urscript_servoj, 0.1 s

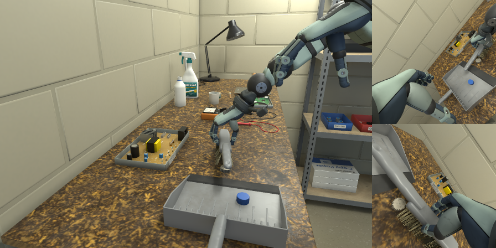R joints 119 -12 21 72 17 -9 -2, 640 -8 62, 0 -1 -100, 98 17 0, 30, tips 10 15 104, 17 57 106, 3 57 105, -11 57 103. L joints 169 44 39 114 60 -18 -28, 470 261 312, 1 0 -100, -100 0 -1, 81, tips 13 10 103, 18 -89 104, 3 -89 105, -11 -90 102. Torso joints 729. Camera 555 720 394, 26 -90 -35, -96 -27 -2
servoj([2.0781, -0.2179, 0.3747, 1.2531, 0.3032, -0.1531, -0.0318]) # right
rq_move(161) # right
set_thumb([0.010, 0.015, 0.104]) # right
set_index([0.017, 0.057, 0.106]) # right
set_middle([0.003, 0.057, 0.105]) # right
set_ring([-0.011, 0.057, 0.103]) # right
servoj([2.9457, 0.7624, 0.6753, 1.9932, 1.0495, -0.3139, -0.4853]) # left
rq_move(0) # left
set_thumb([0.013, 0.010, 0.103]) # left
set_index([0.018, -0.089, 0.104]) # left
set_middle([0.003, -0.089, 0.105]) # left
set_ring([-0.011, -0.090, 0.102]) # left
set_torso([0.729])

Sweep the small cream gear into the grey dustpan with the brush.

servoj([2.0773, -0.2624, 0.4104, 1.2435, 0.3854, -0.1512, 0.0728]) # right
rq_move(209) # right
set_thumb([0.015, 0.057, 0.086]) # right
set_index([0.017, 0.032, 0.096]) # right
set_middle([0.003, 0.047, 0.100]) # right
set_ring([-0.010, 0.050, 0.101]) # right
servoj([2.9453, 0.7614, 0.6761, 1.9936, 1.0492, -0.3138, -0.4839]) # left
